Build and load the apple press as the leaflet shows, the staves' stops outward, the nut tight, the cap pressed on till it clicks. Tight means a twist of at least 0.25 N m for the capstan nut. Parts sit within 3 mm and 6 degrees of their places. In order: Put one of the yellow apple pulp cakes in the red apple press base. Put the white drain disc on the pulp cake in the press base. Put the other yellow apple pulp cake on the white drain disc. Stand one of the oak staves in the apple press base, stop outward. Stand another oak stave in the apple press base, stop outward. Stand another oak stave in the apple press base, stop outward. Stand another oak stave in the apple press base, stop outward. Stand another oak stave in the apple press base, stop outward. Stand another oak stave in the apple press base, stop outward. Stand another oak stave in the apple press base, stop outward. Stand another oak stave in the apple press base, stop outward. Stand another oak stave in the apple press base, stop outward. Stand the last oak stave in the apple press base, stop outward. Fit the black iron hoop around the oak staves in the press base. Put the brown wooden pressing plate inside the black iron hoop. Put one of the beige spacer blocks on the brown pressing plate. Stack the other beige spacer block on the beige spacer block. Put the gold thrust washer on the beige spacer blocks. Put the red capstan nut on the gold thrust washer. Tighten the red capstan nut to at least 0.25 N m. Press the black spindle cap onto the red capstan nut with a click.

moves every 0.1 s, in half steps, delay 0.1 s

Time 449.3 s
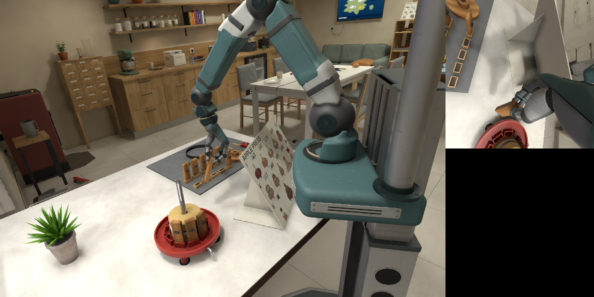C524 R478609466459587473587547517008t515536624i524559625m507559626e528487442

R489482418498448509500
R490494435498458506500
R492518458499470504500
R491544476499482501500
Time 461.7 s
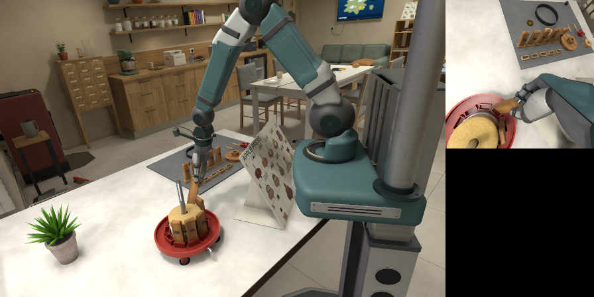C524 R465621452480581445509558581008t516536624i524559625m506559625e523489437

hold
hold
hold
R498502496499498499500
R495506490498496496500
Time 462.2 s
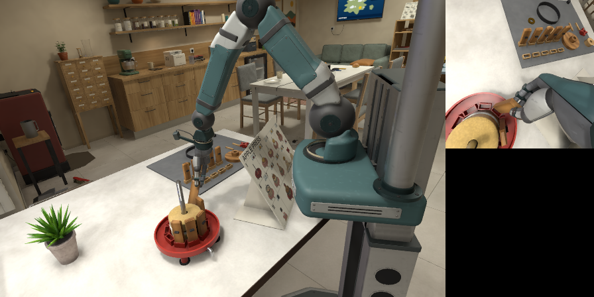C524 R465623451480581445508558581008t516536624i524559625m506559625e520490437

R493508486497496495500
R495508488497498495500
R497510492498498496500
R500512497
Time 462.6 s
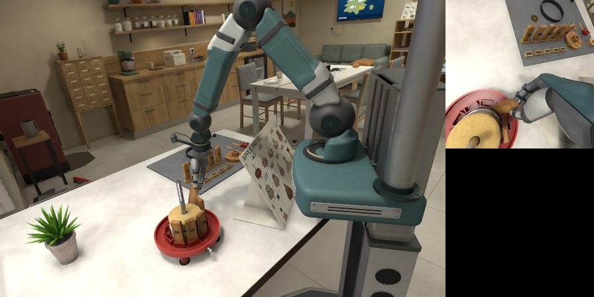C524 R464625449484581443508559581008t516536624i524559625m506559625e518492437

R502510504500502500500
R505506510
R509502505500502500500
R510500501t500507498i499495498
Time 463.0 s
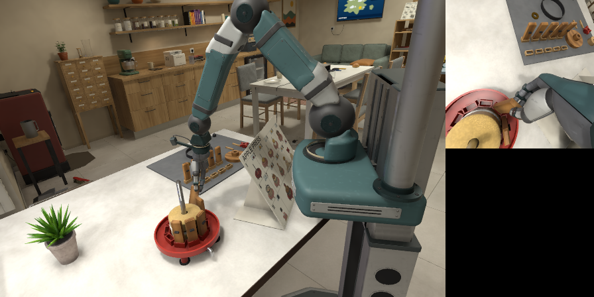C524 R465627450484581443509559580008t516536624i524559625m506559625e517493438

R507502498
R501506499
R499506499
hold
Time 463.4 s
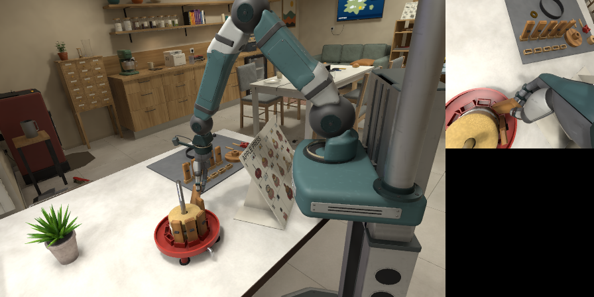C524 R466628449484581443510559580008t515536624i524559625m506559625e517493438

hold
hold
R501498501
R501496501
R504498504
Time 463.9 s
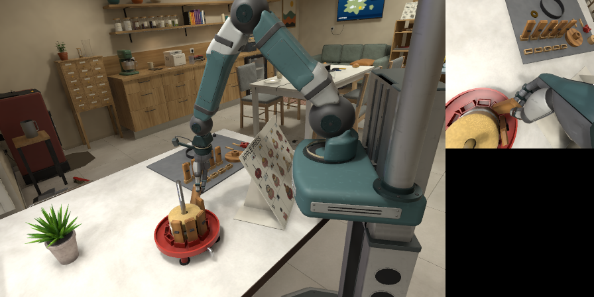C524 R466628449484581443510559580008t515536624i524559625m506559625e517493438

R506500505500502500500
hold
R501502501
hold
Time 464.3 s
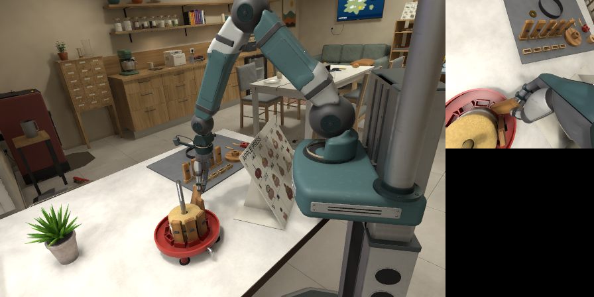C524 R466627450484581443510559580008t515536624i524559625m506559625e517493438

R500502500
hold
hold
R500502500
R499504499t500505499i499497499m500497499
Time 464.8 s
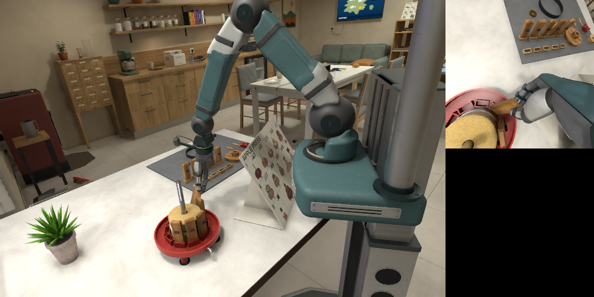C524 R466628450484581443510559580008t515536624i524559625m506559625e517493438

R496504496500498500500t500502500i500499500m500499500
R491502495t500499500i500501500m500501500
R487500494500496500500t500497500i500503500m500503500
R481500491500496500500t500500499i500500499m500501500
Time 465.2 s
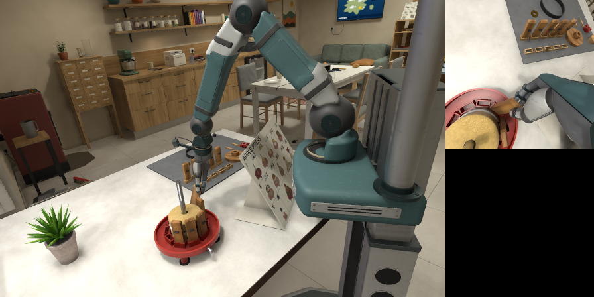C524 R465628449484581443509559580010t515535625i524560625m506560626e516493438

R478500489500496500500t500499500i500502500m500502500
R477500487500494500500t500494500i500506500m500505500
R483500483500494500500i500507501
R487500478500494500500
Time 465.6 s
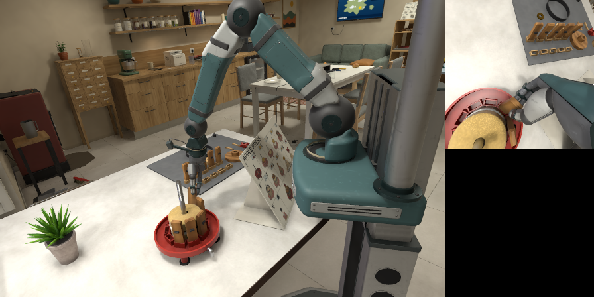C524 R460629446487581442506559581020t515530625i524566625m506565625e514495437

R491500476500494500500
R493502475500494500500
R494504479500494500500i500504501
R495504485
